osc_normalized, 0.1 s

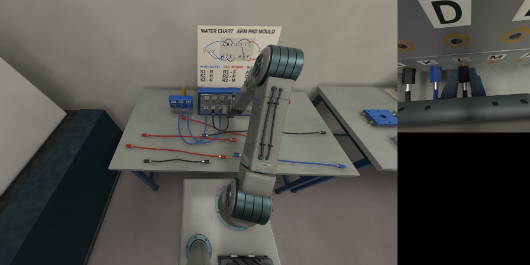R 637 -51 862, 60 -1 -80, -2 -100 -1, 19. Base. Head 0 55. Camera -6 150 1539, 57 0 -82, 0 -100 0

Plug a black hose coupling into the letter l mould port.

[0.011, 0.000, 0.000, 0.000, 0.000, 0.000, 0.99, 0.000, 0.000, 0.000, 0.000, 0.000]
